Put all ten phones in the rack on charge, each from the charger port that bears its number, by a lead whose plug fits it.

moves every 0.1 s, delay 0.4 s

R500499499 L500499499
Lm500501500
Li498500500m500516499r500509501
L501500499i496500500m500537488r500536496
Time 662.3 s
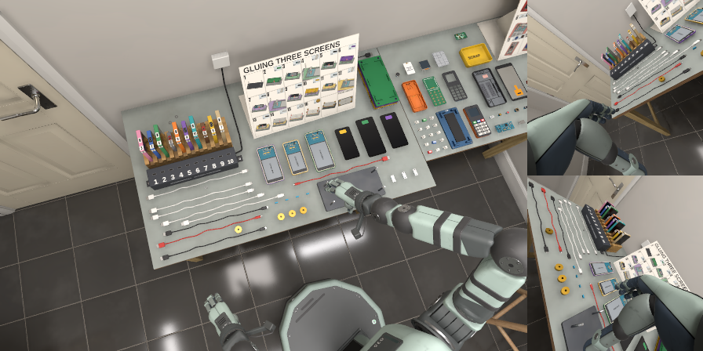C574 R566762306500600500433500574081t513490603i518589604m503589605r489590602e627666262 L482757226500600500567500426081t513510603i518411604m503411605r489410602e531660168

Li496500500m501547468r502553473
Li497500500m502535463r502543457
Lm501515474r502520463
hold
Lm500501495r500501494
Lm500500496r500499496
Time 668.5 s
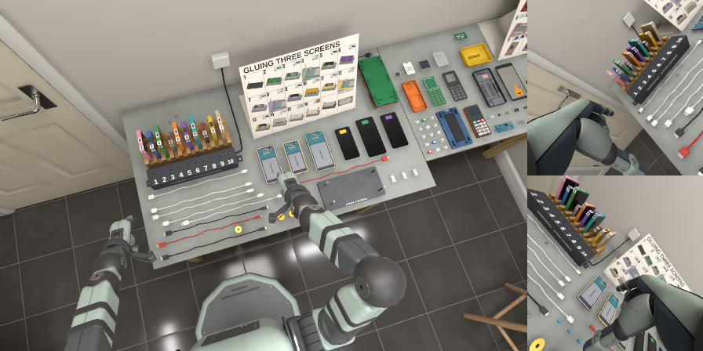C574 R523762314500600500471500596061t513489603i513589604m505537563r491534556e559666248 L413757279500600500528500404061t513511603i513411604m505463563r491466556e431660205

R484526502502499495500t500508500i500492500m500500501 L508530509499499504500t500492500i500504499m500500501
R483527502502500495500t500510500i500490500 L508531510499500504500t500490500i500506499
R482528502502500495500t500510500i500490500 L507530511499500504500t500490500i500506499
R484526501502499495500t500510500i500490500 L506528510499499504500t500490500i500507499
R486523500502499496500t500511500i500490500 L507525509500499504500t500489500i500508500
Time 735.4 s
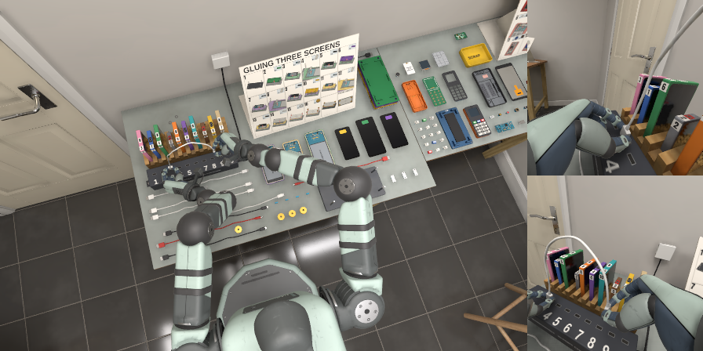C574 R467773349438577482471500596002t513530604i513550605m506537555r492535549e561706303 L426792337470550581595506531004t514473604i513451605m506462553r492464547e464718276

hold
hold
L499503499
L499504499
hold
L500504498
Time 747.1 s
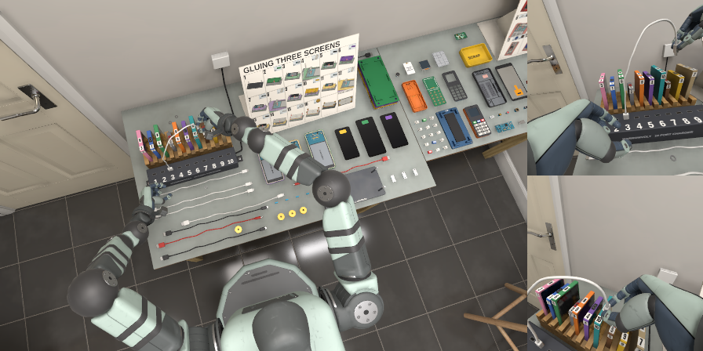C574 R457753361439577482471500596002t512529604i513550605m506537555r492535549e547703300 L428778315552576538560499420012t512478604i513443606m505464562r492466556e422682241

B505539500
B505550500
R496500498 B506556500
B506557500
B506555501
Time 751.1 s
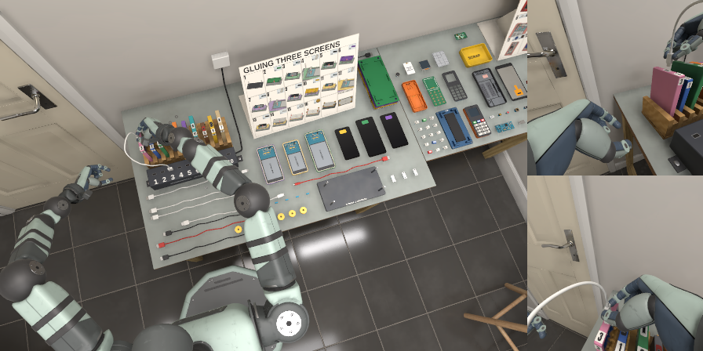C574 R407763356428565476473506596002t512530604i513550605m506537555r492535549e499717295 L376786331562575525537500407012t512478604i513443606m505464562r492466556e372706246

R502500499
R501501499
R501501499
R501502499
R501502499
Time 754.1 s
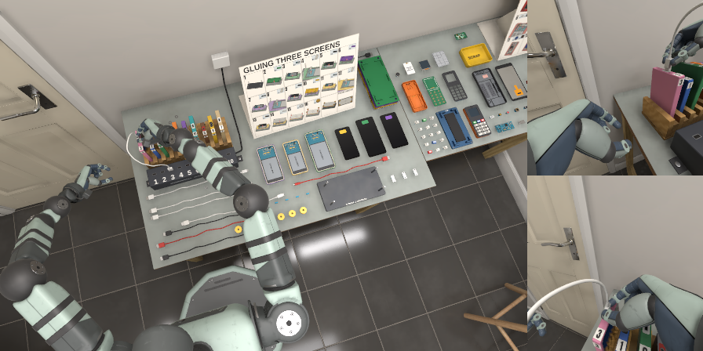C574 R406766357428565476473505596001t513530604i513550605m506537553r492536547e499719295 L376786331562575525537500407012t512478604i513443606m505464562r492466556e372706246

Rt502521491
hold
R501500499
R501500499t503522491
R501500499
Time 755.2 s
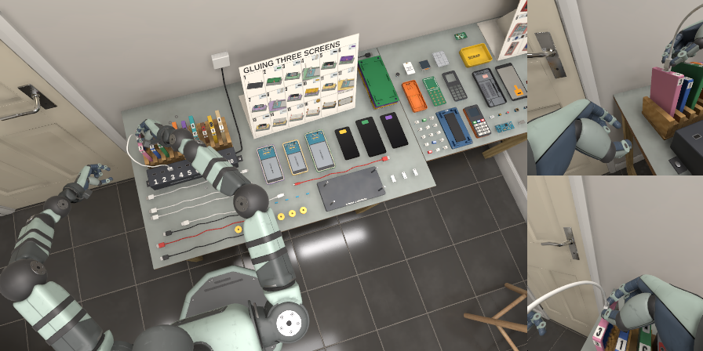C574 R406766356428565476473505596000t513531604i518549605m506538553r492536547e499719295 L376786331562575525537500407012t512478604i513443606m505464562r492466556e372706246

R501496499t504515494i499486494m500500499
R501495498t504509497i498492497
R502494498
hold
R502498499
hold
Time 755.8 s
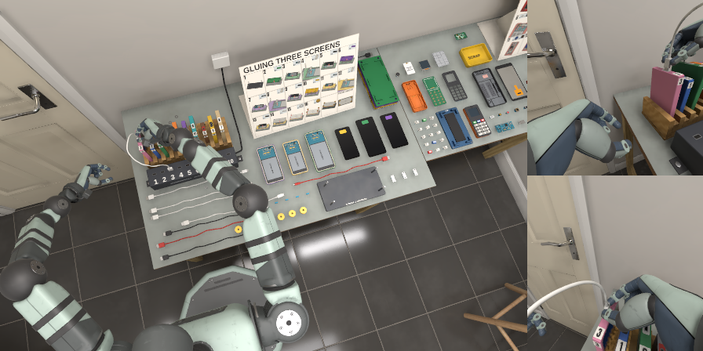C574 R406766357428565476473506596000t513531604i516550605m506538553r492536547e498718295 L376786331562575525537500407012t512478604i513443606m505464562r492466556e372706246

Rt499509497
hold
hold
L503499496499500502500
L505498492499501504500
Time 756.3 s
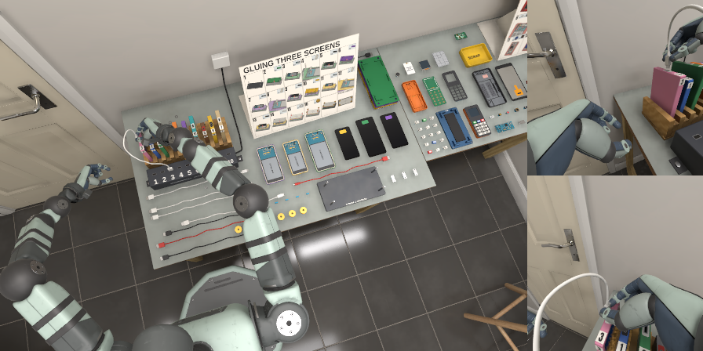C574 R406764357428565476473505596001t516531604i513550605m506538552r492536547e499718295 L376786331562575525537500407012t512478604i513443606m505464562r492466556e372706246

L508498488498502507500
L510498485497502510500
L512498484496502512500
Rt499509497 L514498484496502512500
L516499485496503512500
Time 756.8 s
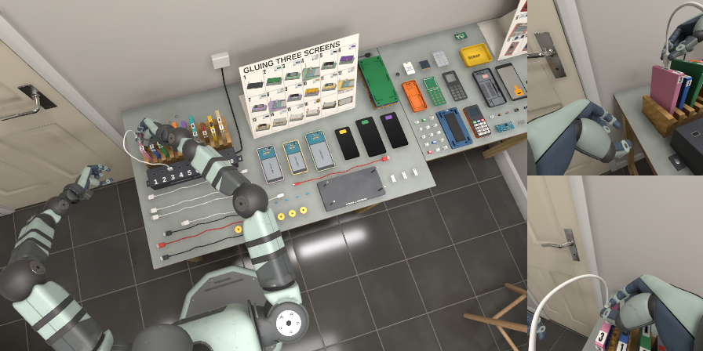C574 R406764357428565476473505596001t515530604i513550605m506538552r492536547e499718295 L377786330560576524537500407012t512478604i513443606m505464562r492466556e373704246

L518500487495503513500
L517500490495503513500
L517500492496502513500
L516501494496503512500
L517501496497505511500
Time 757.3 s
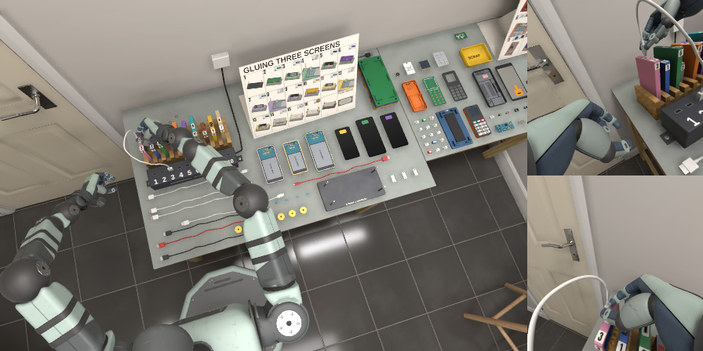C574 R406764357428565476473505596001t514530604i513550605m506538552r492536547e499718295 L382786322545588517533501406012t512478604i513443606m505464562r492466556e382692247

L518502497497508509500
L520503499498510508500
L520504501499511506500
L519504502499510505500
Rt499509497 L516503502499507504500
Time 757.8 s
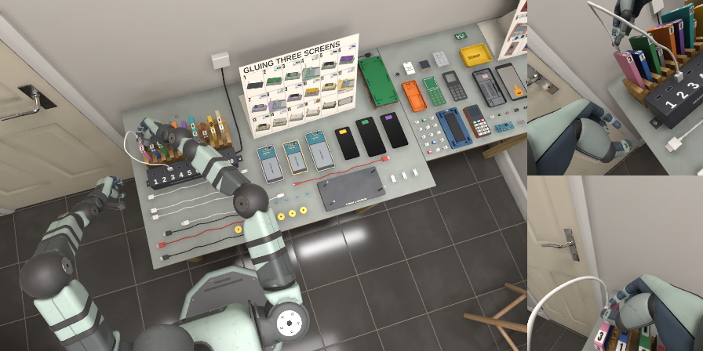C574 R406764357428565476473505596001t514530604i513550605m506538552r492536547e499718295 L391787318524597507525501403012t512478604i513443606m505464562r492466556e399685250

L513502502500505503500
L507500501500503502500
L503499500
hold
hold
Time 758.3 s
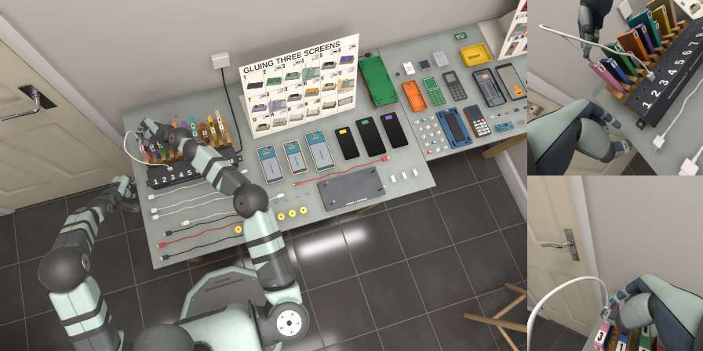C574 R406764357428565476473505596001t513530604i513550605m506538552r492536547e499718295 L399789319515599501510500400012t512478604i513443606m505464562r492466556e406686253

R501499498503500498500
R500499497506500496500
R499498495508500495500
R500498496508500495500
R500499496507500495500
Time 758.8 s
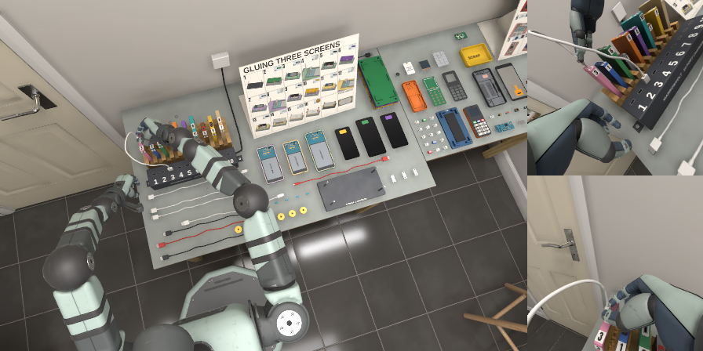C574 R406764357428565476473505596001t512531604i513550605m506538552r492536547e499717294 L401789320514599501508500400012t512478604i513443606m505464562r492466556e407686253

R500499497506500496500
R500499497504500498500
R501499498502500499500
R501499499
hold
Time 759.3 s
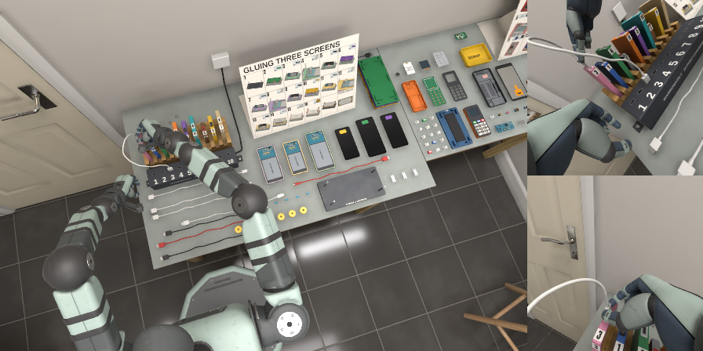C574 R406764356433573484473496596001t512531604i513550605m506538552r492536547e498714293 L401789320514599501508500400012t512478604i513443606m505464562r492466556e406686253

hold
hold
hold
R500499498
hold
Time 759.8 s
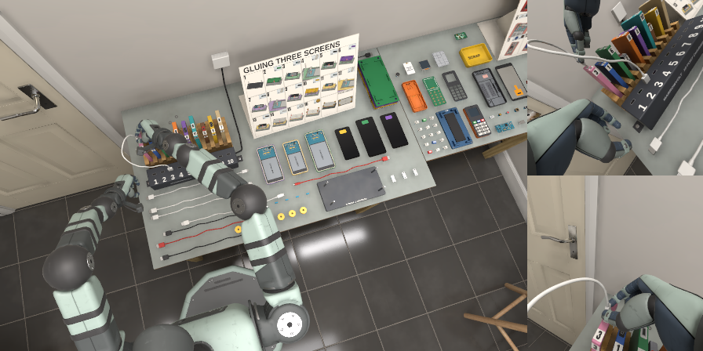C574 R406764356435575487473493596001t512531604i513550605m506538552r492536547e497713293 L401789320514599501508500400012t512478604i513443606m505464562r492466556e406686253

R500499498
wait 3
R501500498t502509497
hold
R502501498
R502501499
R502501499
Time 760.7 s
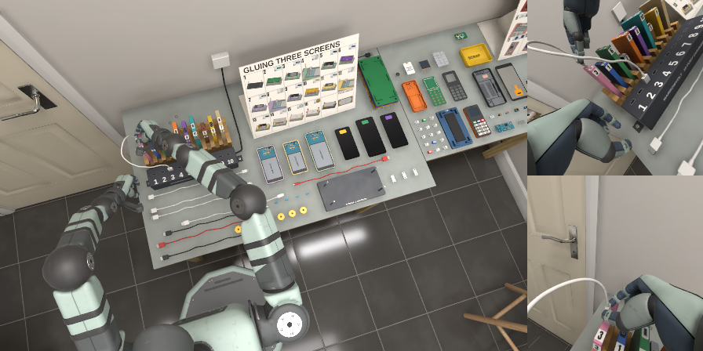C574 R406764356435575487473493596001t512530604i513550605m506538552r492536547e497713293 L401789320514599501508500400012t512478604i513443606m505464562r492466556e406686253

R501501499
hold
R500501498
R501502498
R501499499
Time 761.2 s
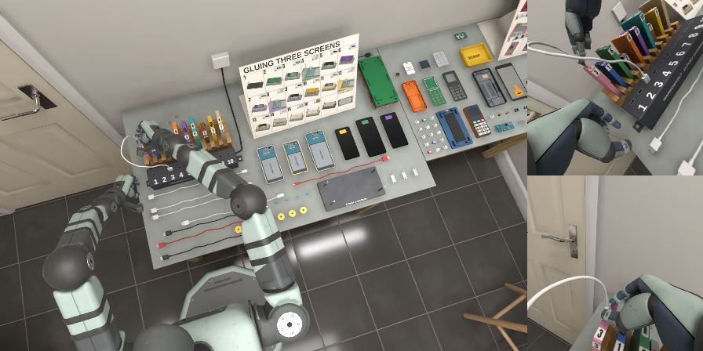C574 R406765356435575487473493596001t513530604i513550605m506538552r492536547e497713293 L401789320514599501508500400012t512478604i513443606m505464562r492466556e406686253

Rt501510497i502489496
hold
hold
hold
hold
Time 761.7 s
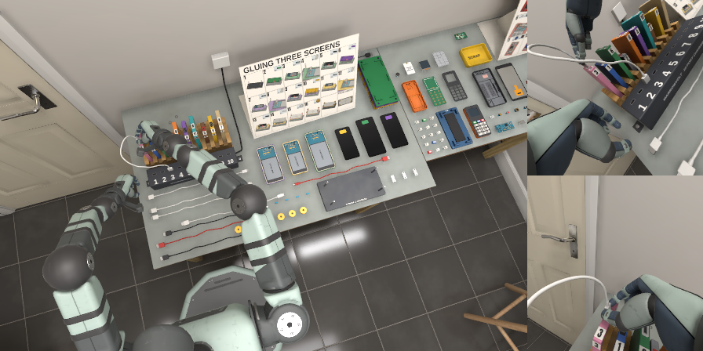C574 R406765356435575487473493596001t513530604i513550605m506538552r492536547e497713293 L401789320514599501508500400012t512478604i513443606m505464562r492466556e406686253

R500499499i501491497
R498500499
hold
R499501499
hold
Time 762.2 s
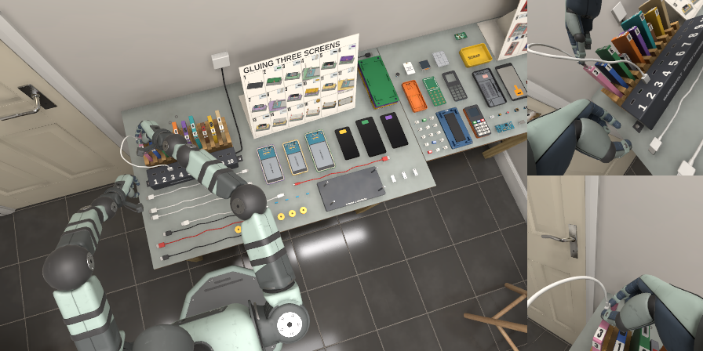C574 R406765356435575487473493596001t513530604i513550605m506538552r492536547e497713293 L401789320514599501508500400012t512478604i513443606m505464562r492466556e406686253

R501501498
R501500497t500512496i502488496
R501500497t500514495i502486495
R502500499497500502500t501516494i503484494
R503501501494500504500t501518493i503482492
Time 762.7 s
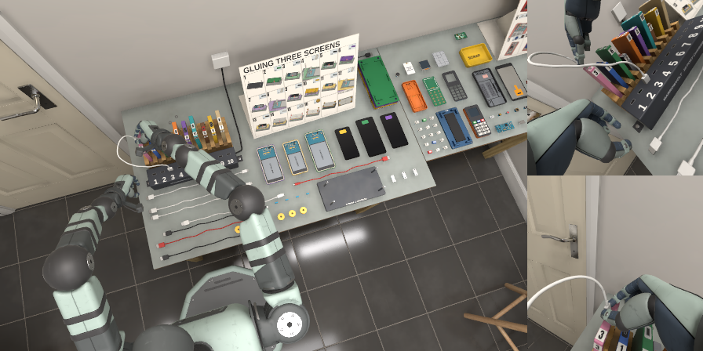C574 R405766356435575487473493596001t514530604i513550605m506538552r492536547e496714293 L401789320514599501508500400012t512478604i513443606m505464562r492466556e406686253

R503501502493500505500t502520492i504480491
R502502501493500504500t502521491i504479490
R502502501493500504500
R502502501493500504500
R502501501496500503500
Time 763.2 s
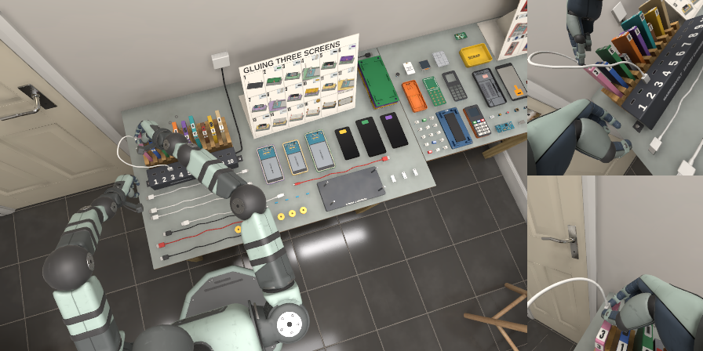C574 R405766356432571483473497596000t513531604i513550605m506538552r492536547e497715293 L401789320514599501508500400012t512478604i513443606m505464562r492466556e406686253

hold
hold
hold
hold
R501501499
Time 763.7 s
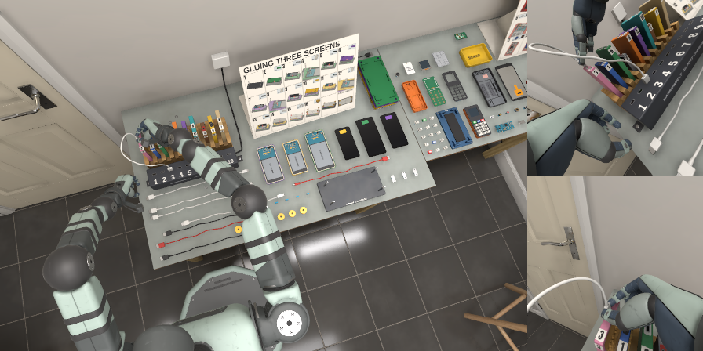C574 R406766357428565476473505596000t513531604i514549605m506538552r492536547e497719294 L401789320514599501508500400012t512478604i513443606m505464562r492466556e406686253

hold
R502501499
R503501498
hold
R502501499
hold
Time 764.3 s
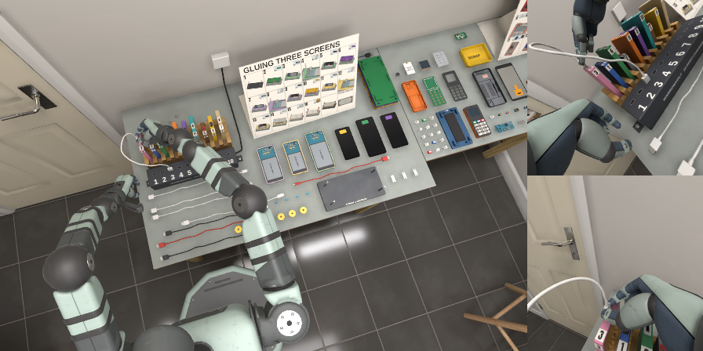C574 R406766357428565476473505596000t513531604i514549605m506538552r492536547e498719294 L401789320514599501508500400012t512478604i513443606m505464562r492466556e406686253

hold
hold
hold
hold
hold
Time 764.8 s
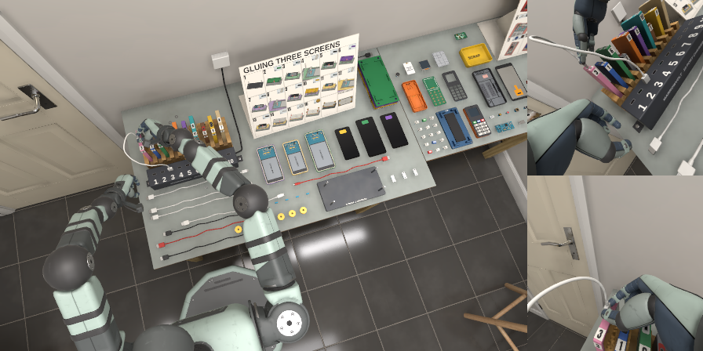C574 R406766357428565476473505596000t513531604i514549605m506538552r492536547e498719295 L401789320514599501508500400012t512478604i513443606m505464562r492466556e406686253

hold
Rt503529484i505472484m500500501
R501502498t504532482i506469482
Ri506469481
hold
R501503498
hold
R502504498
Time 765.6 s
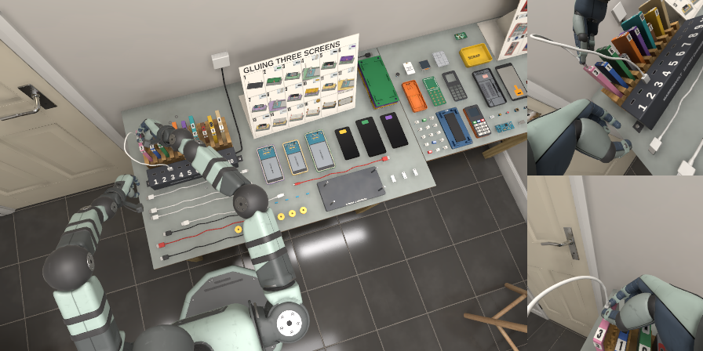C574 R406766357428565476473505596000t513532604i513550605m506538553r492536547e498719295 L401789320514599501508500400012t512478604i513443606m505464562r492466556e406686253

hold
hold
R501504497
hold
hold
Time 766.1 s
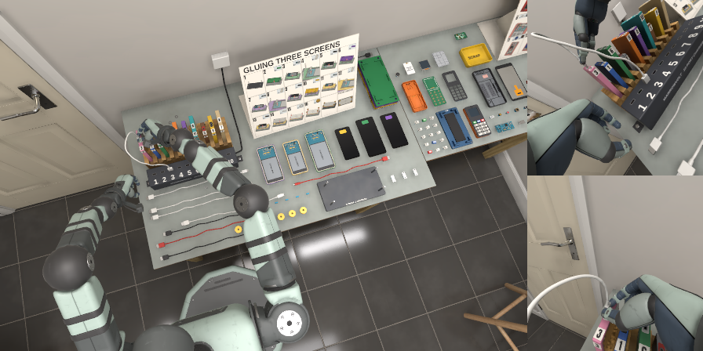C574 R407766357427565476473505596000t514532604i513550605m506538553r492536547e499719295 L401789320514599501508500400012t512478604i513443606m505464562r492466556e406686253

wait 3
R500503497t501529484i506470482
R499502497t500528486i506471484
Rt500527486i505472485
R499501497t500526487
Ri505473486
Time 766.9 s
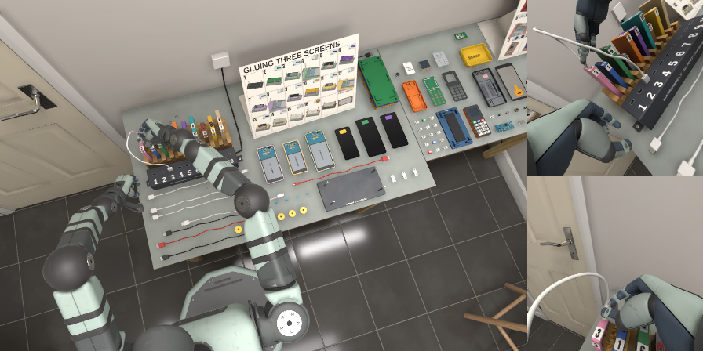C574 R407766357427565477473504596000t515532604i514550605m506538553r492536547e499719295 L401789320514599501508500400012t512478604i513443606m505464562r492466556e406686253

R500500498
R500501498t501525488
R500501498
hold
Ri505474486
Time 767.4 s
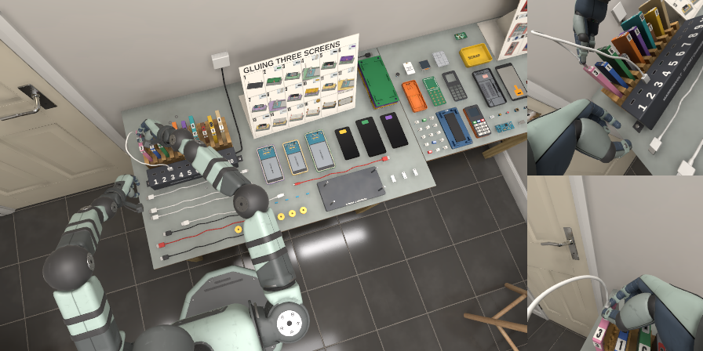C574 R407766357428565476473505596000t513532604i514550605m506538553r492536547e499719295 L401789320514599501508500400012t512478604i513443606m505464562r492466556e406686253

hold
hold
R501501497501500500500
R501501496503500501500
R501501496505500501500
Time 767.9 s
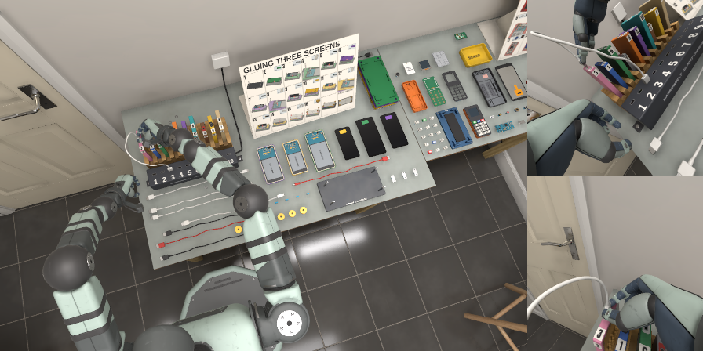C574 R406766357428565476473505596000t512532604i513550605m506538553r492536547e498719295 L401789320514599501508500400012t512478604i513443606m505464562r492466556e406686253

R501501496505500501500
R502501496505500501500
R502501496505500501500
R501501496505500501500
R501502497504500501500
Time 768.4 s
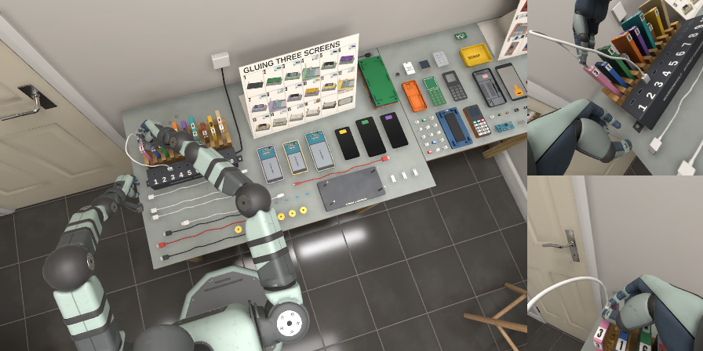C574 R406766356427565479473500596000t512532604i513550605m506538553r492536547e500718295 L401789320514599501508500400012t512478604i513443606m505464562r492466556e406686253

R501502497
R501502498501500500500t505525488i505475487
hold
hold
hold
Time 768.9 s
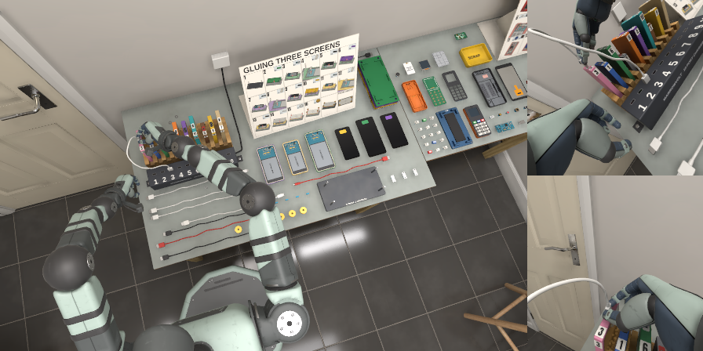C574 R407766355425564485473492596000t511532604i513549605m506538553r492536547e503717296 L401789320514599501508500400012t512478604i513443606m505464562r492466556e406686253

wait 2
R500501499498500499500
R500500500496500499500
R500500500495499498500
R500500500496500498500
R500500500496500498500
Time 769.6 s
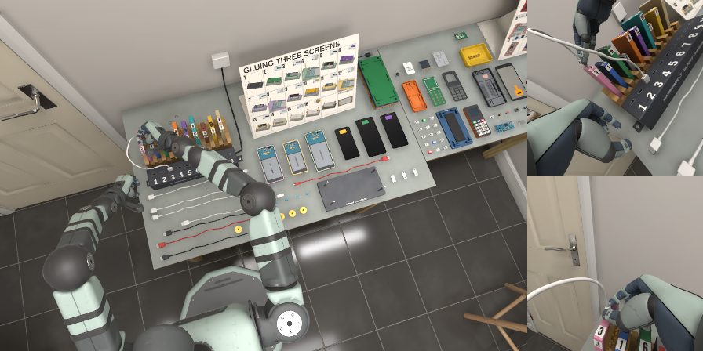C574 R407766355425564485473491596000t511531604i514549605m506538553r492536547e503717296 L401789320514599501508500400012t512478604i513443606m505464562r492466556e406686253

R501499500496500499500
R501499501495500499500
R501499501496500499500t505522490i504478489m500500499
R500499500497500499500t504514494i502485494
Rt503511496i501489496
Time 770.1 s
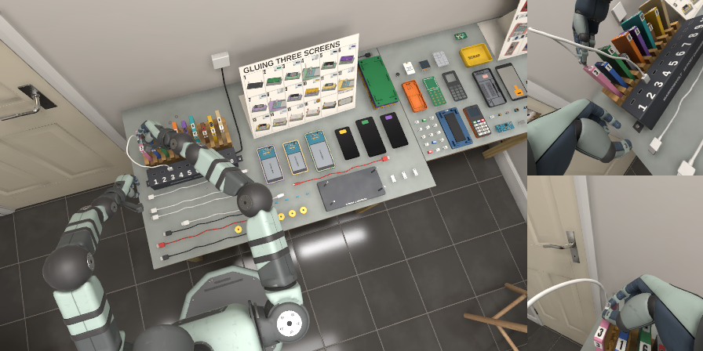C574 R407766356427565480473499596000t511531604i514549605m506538553r492536547e501718295 L401789320514599501508500400012t512478604i513443606m505464562r492466556e406686253

Ri502489496
hold
hold
L495498499500500498500
L488497500501499496500
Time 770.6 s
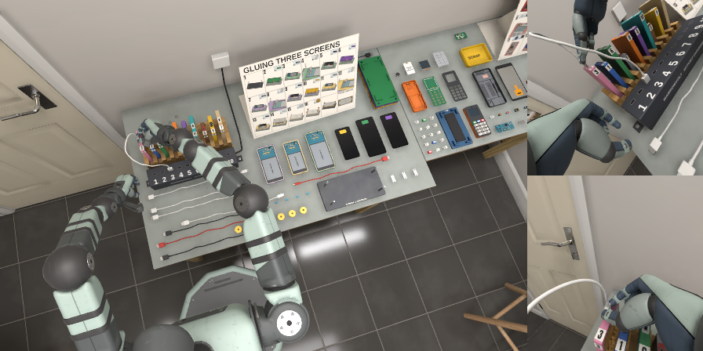C574 R406766357428565476473506596001t513530604i513550605m506538552r492536547e498718295 L401789320514599501508500400012t512478604i513443606m505464562r492466556e406686253

L481497500501499493500
L477498501501499491500
L474498503501499489500
L475498505501499488500
L478498508501499487500
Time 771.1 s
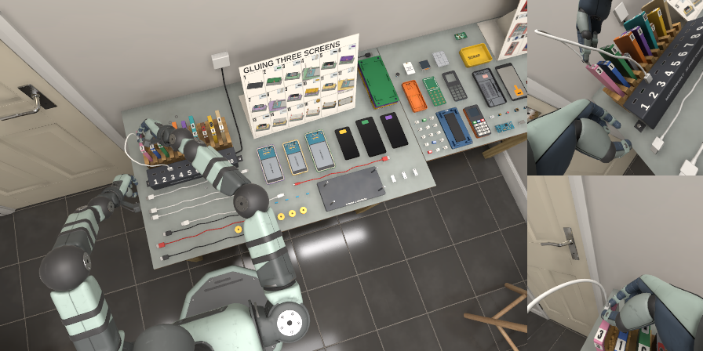C574 R407766357428565476473505596001t513530604i513550605m506538552r492536547e499718295 L399789320516599502508500400012t512478604i513443606m505464562r492466556e404687252

L482499511501499487500
L485499514502499487500
L488500516502500487500
L489500518502501487500
L490501519501502487500
